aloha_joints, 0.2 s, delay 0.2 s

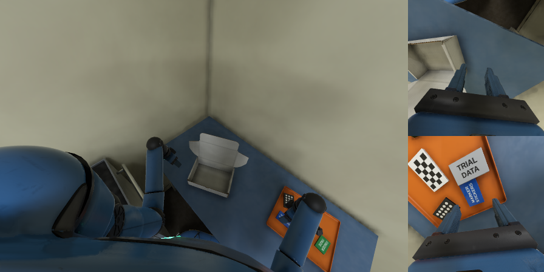R joints 22 -6 109 0 -103 -72, 377 -334 83, 0 0 -100, -77 64 0, 73. L joints 24 4 105 19 -105 -39, 458 312 131, 17 -26 -95, 36 91 -19, 44. Torso joints 771. Base. Camera 103 23 893, 61 19 -77, 30 -95 0
[0.427, 0.067, 1.831, 0.325, -1.838, -0.680, 0.46, 0.378, -0.098, 1.895, -0.002, -1.796, -1.261, 0.78, 0.771, 0.000, 0.000, 0.000]

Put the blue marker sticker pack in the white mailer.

[0.427, 0.067, 1.832, 0.325, -1.838, -0.681, 0.46, 0.430, -0.094, 1.845, 0.000, -1.749, -1.526, 0.78, 0.771, 0.000, 0.000, 0.000]
